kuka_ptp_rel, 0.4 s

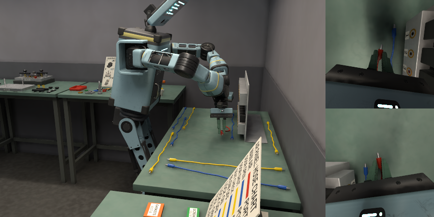R joints 100 34 -121 94 -107 75 -34, 475 -274 50, 7 -34 -94, -98 -18 -1, 13. L joints 102 13 -121 85 -98 77 -29, 482 131 64, 9 34 -94, 97 -23 0, 12. Torso joints 503. Base. Camera 494 -1781 577, -21 94 -26, 98 21 -1

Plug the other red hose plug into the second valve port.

R: PTP_REL {A1 3.48, A2 -4.70, A3 -0.35, A4 12.79, A5 -14.68, A6 -8.28, A7 -4.47}
R: GRIP(0.3)
L: PTP_REL {A1 12.10, A2 10.41, A3 -1.36, A4 16.96, A5 -3.99, A6 -3.95, A7 -23.62}
L: GRIP(0.2)
